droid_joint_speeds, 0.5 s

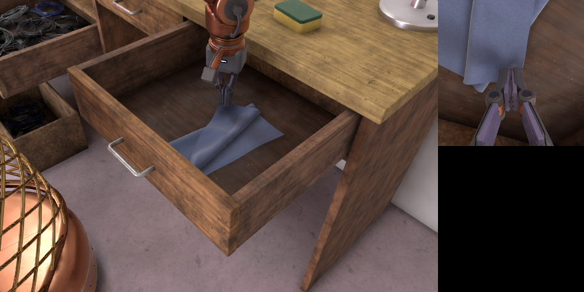R joints 115 28 -24 6 7 23 -55, 162 -659 671, 2 -1 -100, 27 96 0, 1. Torso joints 536. Camera -506 -659 1188, 71 1 -71, 3 -100 2

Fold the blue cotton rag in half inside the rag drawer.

[-0.06, 0.01, 0.16, -0.01, 0.12, -0.05, 0.32, 1.00, 0.000]
